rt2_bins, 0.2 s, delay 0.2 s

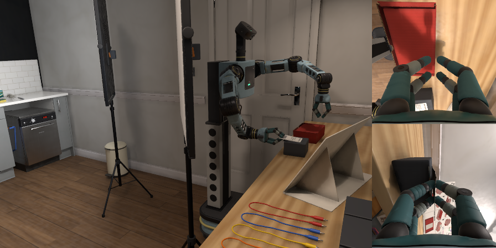R 382 -232 902, 100 0 0, 0 0 100, 0, tips 19 -4 130, 19 8 130, -19 7 130, -19 -4 130. L 550 56 980, 0 0 -100, 99 -10 0, 9, tips 19 13 131, 19 -13 131, -19 -13 131, -19 13 131. Base. Camera 710 -1806 1392, -50 83 -25, 86 51 -4

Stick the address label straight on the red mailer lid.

0 128 128 132 128 128 128 254 128 128 128 128 128 128 128 128 128 128 128 128 128 128 128 128 128 128 234 128 128 128 128 128 128 128 128 128 128 128 128 128 128 128
